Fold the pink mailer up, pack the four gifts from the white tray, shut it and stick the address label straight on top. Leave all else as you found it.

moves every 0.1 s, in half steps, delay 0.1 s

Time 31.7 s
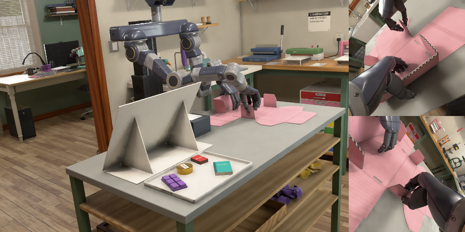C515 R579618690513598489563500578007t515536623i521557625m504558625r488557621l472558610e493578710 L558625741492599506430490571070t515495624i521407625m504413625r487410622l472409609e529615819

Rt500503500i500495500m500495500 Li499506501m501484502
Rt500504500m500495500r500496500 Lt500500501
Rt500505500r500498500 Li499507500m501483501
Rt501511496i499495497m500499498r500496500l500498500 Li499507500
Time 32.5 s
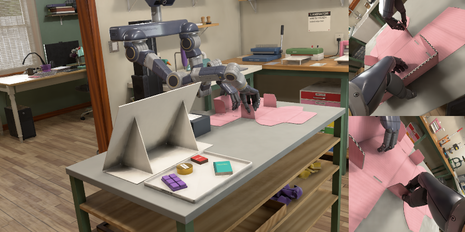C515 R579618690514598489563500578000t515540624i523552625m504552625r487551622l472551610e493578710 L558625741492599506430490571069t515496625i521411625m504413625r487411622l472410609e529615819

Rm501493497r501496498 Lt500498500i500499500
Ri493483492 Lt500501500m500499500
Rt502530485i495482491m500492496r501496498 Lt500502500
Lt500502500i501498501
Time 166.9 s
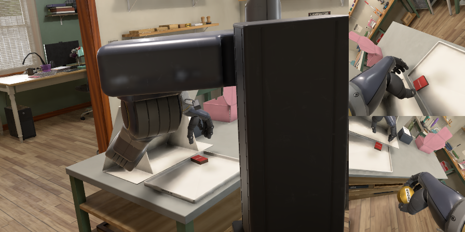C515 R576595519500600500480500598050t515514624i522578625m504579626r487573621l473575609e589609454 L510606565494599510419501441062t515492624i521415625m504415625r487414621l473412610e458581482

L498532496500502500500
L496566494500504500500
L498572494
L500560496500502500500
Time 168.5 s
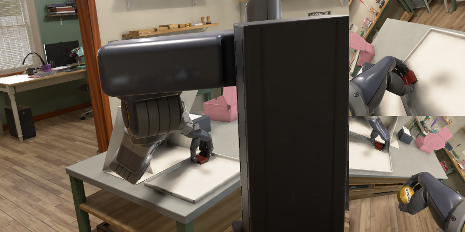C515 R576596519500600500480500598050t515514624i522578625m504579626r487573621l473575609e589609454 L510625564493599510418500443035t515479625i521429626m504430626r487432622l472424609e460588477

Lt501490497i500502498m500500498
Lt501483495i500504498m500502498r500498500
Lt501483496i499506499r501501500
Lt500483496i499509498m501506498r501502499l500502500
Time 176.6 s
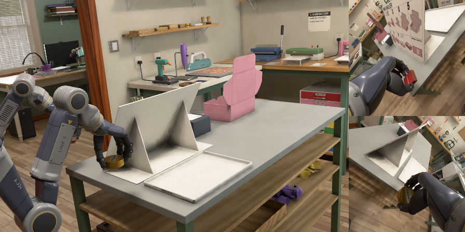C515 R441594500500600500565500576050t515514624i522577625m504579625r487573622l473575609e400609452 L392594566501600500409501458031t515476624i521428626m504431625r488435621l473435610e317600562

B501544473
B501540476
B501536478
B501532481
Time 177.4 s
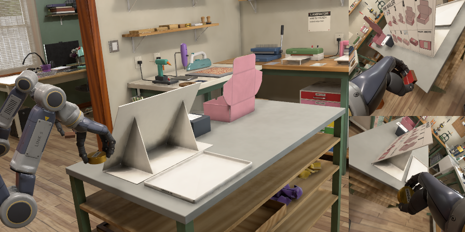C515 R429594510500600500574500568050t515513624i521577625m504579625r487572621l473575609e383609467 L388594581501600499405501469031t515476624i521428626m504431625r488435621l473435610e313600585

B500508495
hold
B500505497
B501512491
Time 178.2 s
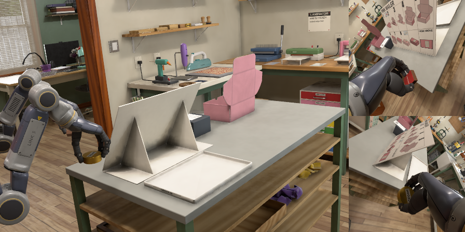C515 R424594512500600500578500562050t514513625i521577625m504579625r488573622l473575609e376609473 L389594586501600500403501476031t516477624i522429626m504432625r488435621l473435610e314601596

B504549460
B504554455
B505558451
B505562449
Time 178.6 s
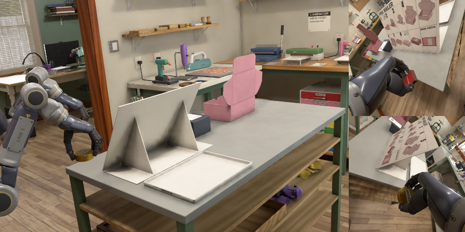C515 R417594518500600500586500551050t514513624i521577625m504579625r488573622l473575609e364609485 L391594596501600500401501488031t516477624i522429626m504432625r488435621l473435610e318600614

B505565447
B506565446
B506565446
B506565447
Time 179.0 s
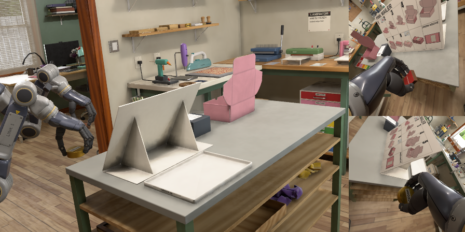C515 R408594527500600500593500536050t514513624i521577625m504579625r488573622l473575609e351609502 L396594608501600499400501505031t516477624i522429626m504432625r488435621l473435610e327600637

B506563448
B505559450
B504555454
B504551459
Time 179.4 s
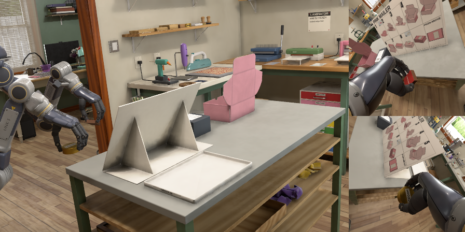C515 R402594537500600500598500521050t514513624i521577625m504579625r488573622l473575609e341609521 L403594619500600499402501521031t516477624i522429626m504432625r488435621l473435610e339600659

B504545463
B503538468
Rt501519498i500494500r500498499 B502531474
B501523481
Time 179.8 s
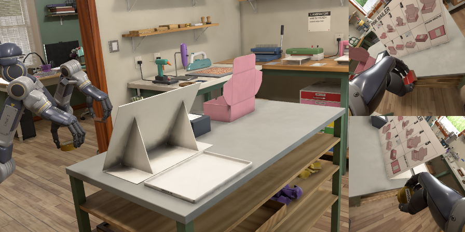C515 R399594544500600500599500510050t514513624i521577625m504579625r488573622l473575609e336609536 L409594625500600499405501531031t516477624i522429626m504432625r488435621l473435610e351600673

Lt501484496 B500515488
B500507495
B501504497
B502509495
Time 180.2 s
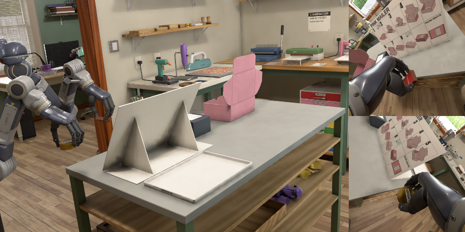C515 R398594546500600500600500507050t515513625i521577626m504579625r487573621l473575609e335609542 L410594627500600499406501535031t516477624i522429626m504432625r488435621l473435610e355600678

B504518492
B506527488
B508534484
B510541480
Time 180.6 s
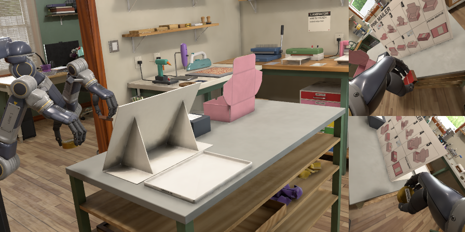C515 R399594551500600501600500504050t515513625i521577626m504579625r487573621l473575609e336609548 L414594631501600500407501537031t516477624i522429626m504432625r488435621l473435610e359601683

B511547477
B512552475
B514557473
B515561471
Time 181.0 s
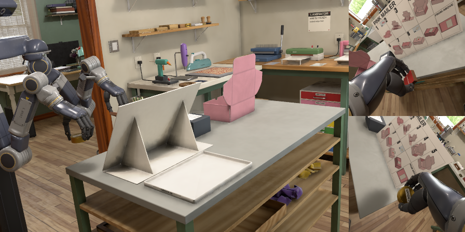C515 R404594564500600500600500497050t515513625i521577626m504579625r487573621l473575609e340609564 L424594643500600499410501544031t516477624i522429626m504432625r488435621l473435610e372600698

B515563469
B516565468
B516566468
B516565469
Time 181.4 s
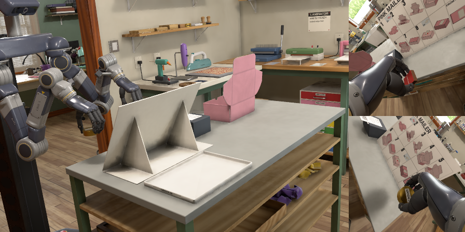C515 R411594581500600500599500487050t515513625i521577626m504579625r487573621l473575609e347609587 L439594658500600499415501553031t516477624i522429626m504432625r488435621l473435610e392600717

B516564469
B515562470
B514558472
B513553474
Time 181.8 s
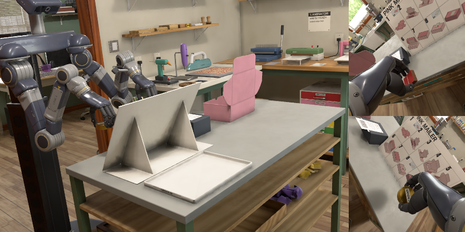C515 R420594597500600500597500477050t515513625i521577626m504579625r487573621l473575609e357609609 L455594671500600499420501560031t516477624i522429626m504432625r488435621l473435610e414600734

B512549476
B510543479
B508536483
B507529487
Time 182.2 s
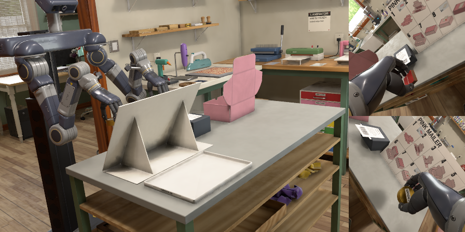C515 R427594608500600500596500471050t515513625i521577626m504579625r487573621l473575609e366609625 L468594679500600499425501566031t516477624i522429626m504432625r488435621l473435610e432600746

B505521490
Rt499519497i500493499r500499500 B503513493
hold
B500504499
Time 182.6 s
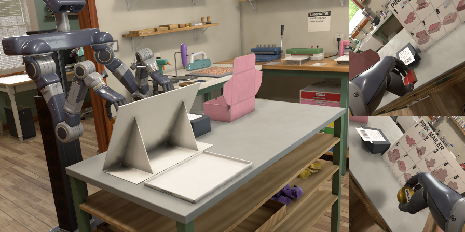C515 R430594612500600500595500468050t515513625i521577626m504579625r487573621l473575609e370609632 L473594682500600499427501568031t516477624i522429626m504432625r488435621l473435610e441600750

B501510498
B503519496
B504527495
B505535494
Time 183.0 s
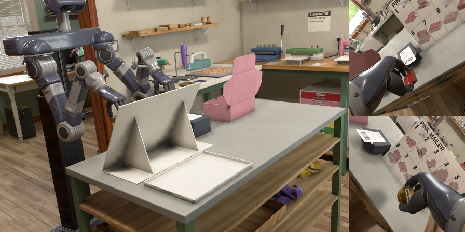C515 R432594615500600501594500467050t514513625i522577626m504579625r487573621l473575609e372609636 L475594685500600500427501569031t516477624i522429626m504432625r488435621l473435610e444601753

B506541492
B506547490
B507552489
B508556488
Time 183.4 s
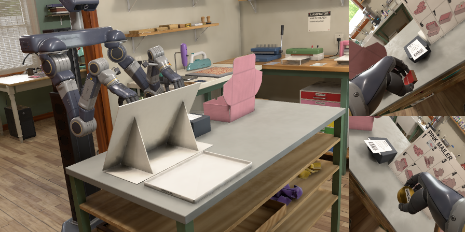C515 R442594629500600500594500465050t514513625i522577626m504579625r487573621l473575609e382609650 L487594698500600499429501570031t516477624i522429626m504432625r488435621l473435610e456601765

B509560488
B509563487
B510565487
B510566487
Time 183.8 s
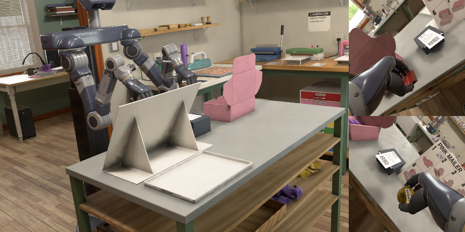C515 R457594647500600500592500461050t514513625i522577626m504579625r487573621l473575609e397609670 L505594714500600499432501573031t516477624i522429626m504432625r488435621l473435610e475600782

B510566487
B510565486
B509564487
B508562488
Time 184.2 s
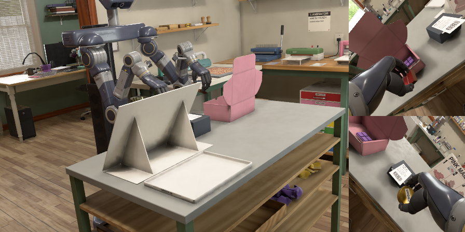C515 R473594666500600500590500457050t514513625i522577626m504579625r487573621l473575609e414609691 L524594731500600499435501576031t516477624i522429626m504432625r488435621l473435610e498600800

B508558488
B508553489
B507548490
B506542491
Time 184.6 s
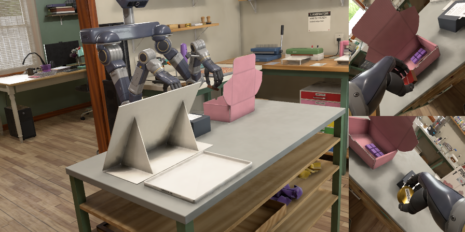C515 R488594683500600500589500454050t514513625i522577626m504579625r487573621l473575609e430609710 L541594745500600499438501578031t516477624i522429626m504432625r488435621l473435610e517601816

B505536493
B504529494
B503522495
B502514497
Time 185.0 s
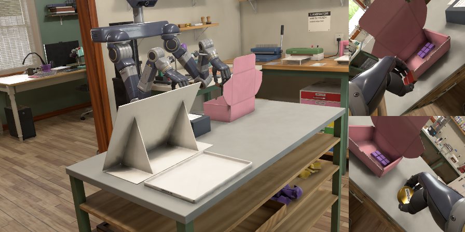C515 R497594692500600500588500452050t514513625i522577626m504579625r487573621l473575609e441609721 L551594753500600499440501580031t516477624i522429626m504432625r488435621l473435610e530600825

hold
hold
hold
hold
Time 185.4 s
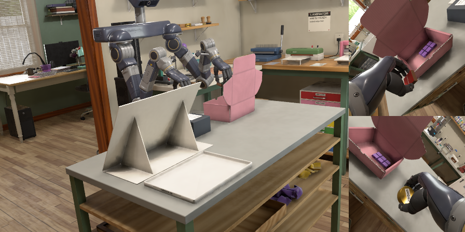C515 R498594692500600500588500452050t514513625i522577626m504579625r487573621l473575609e443609723 L552594754500600499440501580031t516477624i522429626m504432625r488435621l473435610e533600827

Rt501519497m501491498
hold
hold
hold
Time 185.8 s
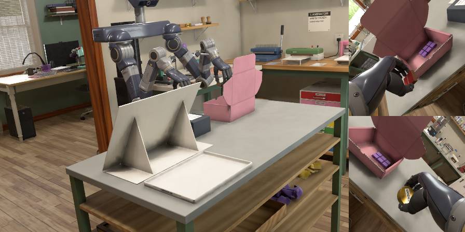C515 R498594693500600500588500452050t515513625i522577626m504579625r487573621l473575609e443609723 L553594754500600499440501580031t516477624i522429626m504432625r488435621l473435610e533601827

hold
R546504527 L476500541
R595508553500498500500 L454500581
R614504564 L447502595500498500500
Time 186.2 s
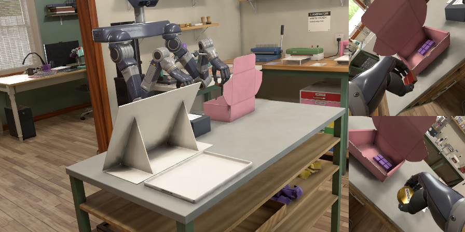C515 R505595696500600501588500452050t515513625i522577626m504579625r487573621l473575609e444609724 L549594760500600499440501580031t516477624i522429626m504432625r488435621l473435610e531602829

R618502561500498500500 L451504591
R620502559500496498500 L469504554
R622504559 L489502517
R618506561500498498500 L498500500
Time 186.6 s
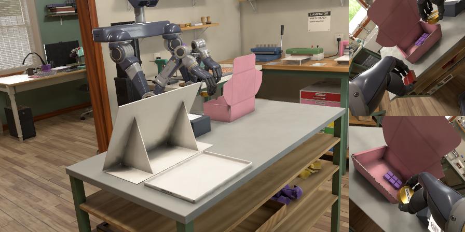C515 R531596710499600501589501454050t515514625i522577626m504579625r487573621l473575609e456604724 L541595775500600499439501579031t516477624i522429626m504432625r488435621l473435610e516609835

R610508562
R601512558500498498500
R591520549
R570536534
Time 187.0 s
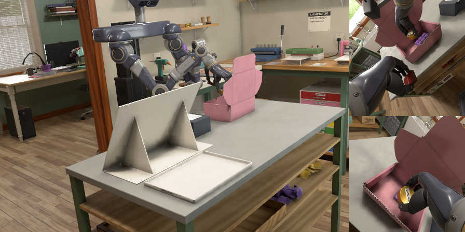C515 R556599723499600501589501455050t515514625i522577626m504579625r487573621l473575609e469595728 L541595775500600499439500579031t516477624i522429626m504432625r488435621l473435610e516609834

R549552517500498496500
R528566504
R514574495500500498500
R506570494
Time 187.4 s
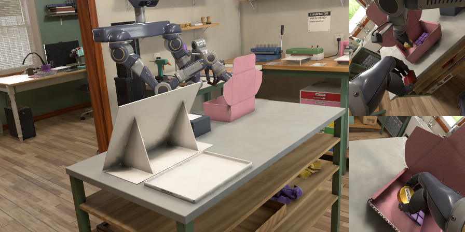C515 R566612726499600500590501456050t515514625i522577626m504579625r487573621l473575609e472593731 L541595775500600499439500579031t516477624i522429626m504432625r488435621l473435610e516609834

R504560494
R500548496
R498536498t500514498i499495499m501493498r500499500
R496520500t500505500i500498500m500498500r500499500
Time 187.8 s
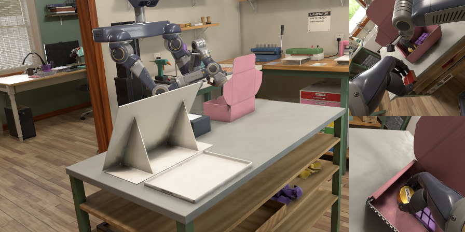C515 R567625725500600500590500456050t515513625i522577626m504579625r487573621l473575609e468597731 L541595775500600499439500579031t516477624i522429626m504432625r488435621l473435610e516609834

Rt500499500i500501500m500501500r500501500l500501500
Rt500498500i500502500m500502500r500502500l500503500
Rt500497500i500503500m500503500r500504500l500504500
Rt500496500i500505500m500504500r500505500l500505500
Rt500489500i500514500m500510500r500515500l500515499
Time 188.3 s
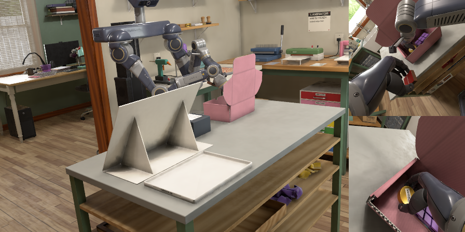C515 R567626725500600500590500456054t515511625i522579626m504582625r487575621l473578609e468597731 L541595775500600499439500579031t516477624i522429626m504432625r488435621l473435610e516609834

Rt500489499i499515499m500507500
Rt500491499i499513499m500505500r501510500
Rt500499500i499506499
R498492500t500502500i500498500
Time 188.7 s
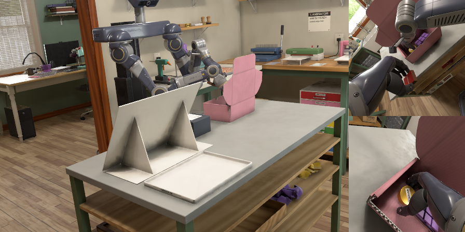C515 R567626725500600500590500456077t515500624i521595625m504589625r487590621l473591608e468598731 L541595775500600499439500579031t516477624i522429626m504432625r488435621l473435610e516609834

R498448498i500495500m500502500r500501500
R500408498t500502500m500501500
R498430498
R496476500
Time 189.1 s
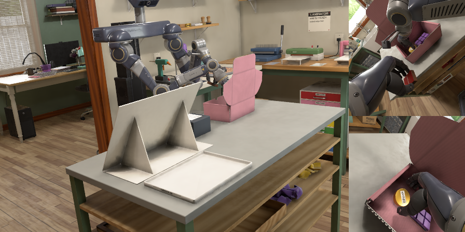C515 R567616725500600500590500456073t515503624i521591625m504591625r488591622l473591609e471595731 L541595775500600499439500579031t516477624i522429626m504432625r488435621l473435610e516609834

hold
hold
hold
R498498500
R500498498 L498500500
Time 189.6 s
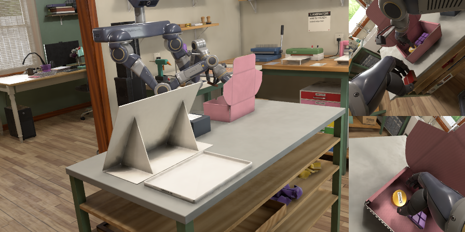C515 R567613725500600500590500456073t515503624i521591625m504591625r488591621l473591609e472594730 L541595775500600499439500579031t516477624i522429626m504432625r488435621l473435610e516609834

hold
hold
hold
R480458493
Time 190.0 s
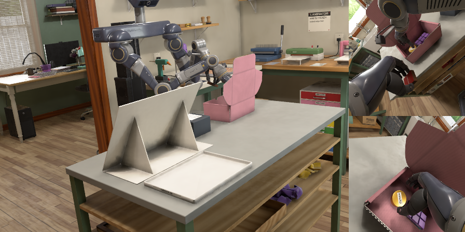C515 R567613725500600500590500456073t515503624i521591625m504591625r488591621l473591609e472594730 L541595775500600499439500579031t516477624i522429626m504432625r488435621l473435610e516609835

R461420486
R441420475500502498500
R422440462504504496500 L497500490
R409458449514508491500 L503504444506496494500
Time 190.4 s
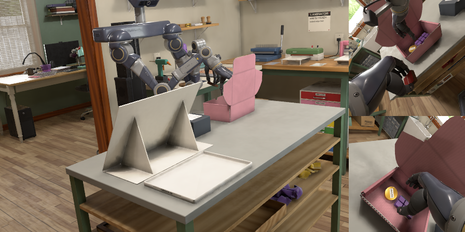C515 R558599720502600500589499455073t515503624i521591625m504591625r488591621l473591609e471594728 L541595775500600499439500579031t516477624i522429626m504432625r488435621l473435610e516609834

R402470437521512485500 L510508393513490487500e593460449
R408478427529518478500 L509506371515490483500e602444418
R415482421535524474500t500501500i500499500m500499500r500499500 L509500371513490483500e582440397
R423480416538526470500 L509498375513488483500
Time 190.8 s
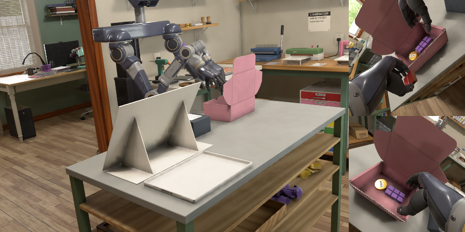C515 R539592707517597517583496444073t515503624i521591625m504591625r488591621l473591609e460601725 L544597752509599509435499576031t516477624i522429626m504432625r488435621l473435610e532601824

R431476416540524468500t500505500i500494500m500496500r500496500l500496501 L509500377513490483500
R443476417542520466500t500506500i500493501m500495500r500495500l500495501 L511502379511490483500
R459478418542518464500t500509500i500490500m500491500r500491500l500492500 L516508385511490485500
R481482417542514462500t500511500i500494500m500489500r500489500l499493499 L518520399509492487500
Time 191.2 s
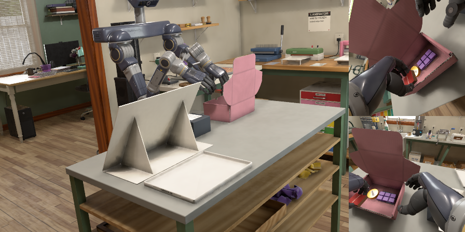C515 R527587688545579541571496429062t515508624i521584625m504586625r488586621l474584611e451606724 L547597725519596521428499570031t516477624i522429626m504432625r488435621l473435610e541589799

R499486416540510462500t500508500i500492500m500488500r500492500 L517530417507494490500
R515488415536508464500t500509500m500495500r500495500l499494499 L515544441506496492500e486482463
R529488416532506466500t500503500i500495500m500495500r500495500 L512552463502498496500e489496483
R548488419523506475500t500503500i500495500r500495500 L511554481498498498500e490510497
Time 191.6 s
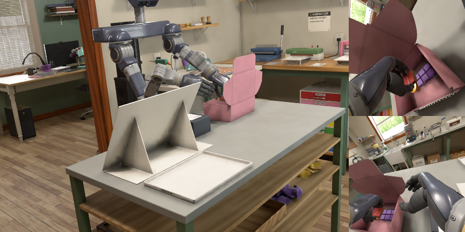C515 R529582669567548556565499424042t515519624i521576625m504575625r488577622l472577609e451605720 L551605709524593529425499566031t516477624i522429626m504432625r488435621l473435610e538581784

R556490429515504483500t500499500i500499500m500499500 L510554491e490516505
R538494460508502492500t500506499i500497500m500498500 L506546496
R513498489t500502500i500499500m500499500 L500534500t501488498i499509498m500503499
Rt500507499i500496499m500497499 L498518502t500496500i500503500m500501500
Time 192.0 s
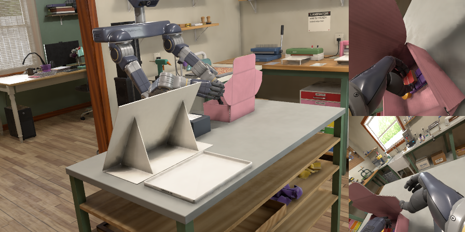C515 R538581657573534560563500423036t515522624i521572625m504572625r488572622l472575609e458598712 L553616706524593528425500566031t516477624i522429626m504432625r488435621l473435610e536584785

R498498506t500499500i500500501m499500500 L498504504t500501500i500499500m500499500r500499500l500499500
Ri500501500m500501500 Lt500502500i500498500m500497500r500497500l500497500
Rt500497501 Lt500503500i500497500m500496500r500496500l500496500
Lt500504500i500496500m500495501r500495500l500495500
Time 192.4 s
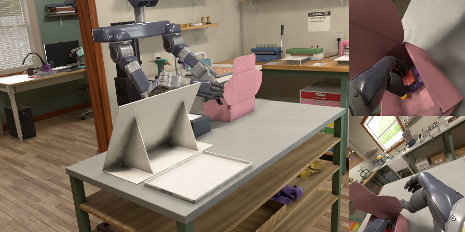C515 R538581657573534559563500422034t515523624i521572625m504572625r488572622l472575609e458598712 L553618706525593528425500566035t515479625i522427626m504430625r488433621l473433610e535585785

Lt500508500i500493500m500489500r500488500l500487500
Lt500506500m500492500l500488500
Ll500490499
Li499499500r500497500
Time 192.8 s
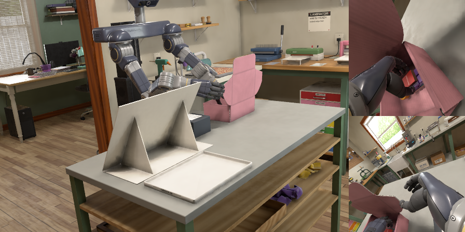C515 R538581657573535559563500422036t515522625i521572625m504572625r488572622l472575609e458598712 L553618706524593528425500566051t515486625i522420626m504420625r488421621l473419609e535585785

hold
hold
L500490502
L505448510498500502500
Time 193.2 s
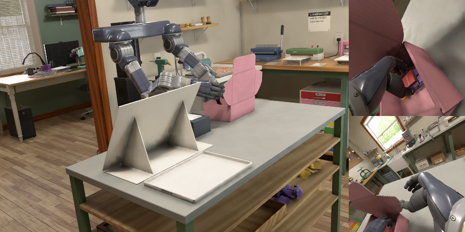C515 R538581657573535559563500422036t515522625i521572625m504572625r488572622l472575609e458598712 L553618706524593528425500566052t515486625i521420626m504420625r488420621l473417609e535585785

L511406521494500504500
L520402543485498511500
L530422566475496519500e533508560
L547446593465496526500e527532597
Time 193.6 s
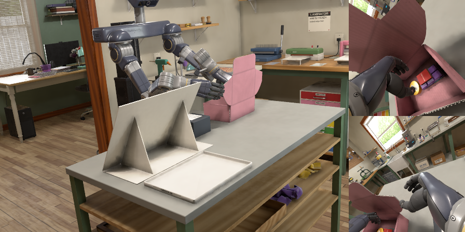C515 R538581657573534559563500422036t515522625i521572625m504572625r488572622l472575609e458598712 L556600712518596519424501565052t515486625i521420626m504420625r488420621l473417609e540582788

L564462611458496532500
L571468616454496535500
L569468614454494535500t500498500i500501500r500501501l500502500
L568472598454494537500t500494499i500503499m500502499
